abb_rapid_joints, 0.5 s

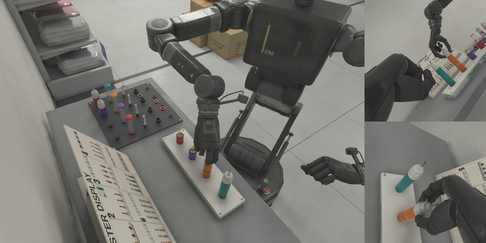R joints 88 31 -95 102 58 -56 46, 505 -20 137, 0 0 -100, 82 57 0, 22, tips 16 28 124, 24 65 125, 6 65 125, -10 41 57, -21 40 52. L joints 13 82 -50 110 29 38 19, 388 250 117, 55 -57 -61, -25 58 -77, 0, tips 35 -65 102, 21 -42 64, 6 -40 64, -10 -38 59, -22 -37 55. Torso joints 278. Base. Camera 916 159 741, -57 -40 -72, -59 80 2
T_ROB_R: MoveAbsJ [88.2,30.8,-94.6,102.4,58.4,-55.7,46.5], vmax, fine, tool0;
T_ROB_R: g_MoveTo 22.4;
T_ROB_R: Set_thumb [16.0,27.6,124.0];
T_ROB_R: Set_index [23.6,65.3,125.4];
T_ROB_R: Set_middle [5.7,64.7,125.3];
T_ROB_R: Set_ring [-9.8,41.2,57.3];
T_ROB_R: Set_little [-21.2,40.1,52.2];
T_ROB_L: MoveAbsJ [12.6,82.1,-50.2,110.3,28.5,38.4,19.1], vmax, fine, tool0;
T_ROB_L: g_MoveTo 0.0;
T_ROB_L: Set_thumb [34.8,-65.1,102.2];
T_ROB_L: Set_index [20.7,-42.2,63.7];
T_ROB_L: Set_middle [5.8,-39.8,64.2];
T_ROB_L: Set_ring [-9.9,-37.7,58.8];
T_ROB_L: Set_little [-22.1,-37.4,54.9];
Set_torso [278.3];
Set_base [0.0,0.0,0.0];

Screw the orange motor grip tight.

T_ROB_R: MoveAbsJ [87.1,18.7,-93.0,100.9,46.6,-90.4,97.2], vmax, fine, tool0;
T_ROB_R: g_MoveTo 7.6;
T_ROB_R: Set_thumb [15.2,40.2,120.2];
T_ROB_R: Set_index [22.2,56.8,123.1];
T_ROB_R: Set_middle [5.6,56.1,122.1];
T_ROB_R: Set_ring [-10.8,42.8,55.6];
T_ROB_R: Set_little [-21.2,41.0,51.2];
T_ROB_L: MoveAbsJ [12.6,82.6,-50.0,110.9,28.9,38.3,19.0], vmax, fine, tool0;
T_ROB_L: Set_thumb [34.7,-64.9,101.4];
T_ROB_L: Set_index [20.8,-42.1,63.7];
T_ROB_L: Set_middle [5.8,-39.8,64.1];
T_ROB_L: Set_ring [-10.0,-37.7,58.7];
T_ROB_L: Set_little [-21.7,-37.1,54.9];
Set_torso [275.6];
Set_base [-0.1,-0.1,0.0];
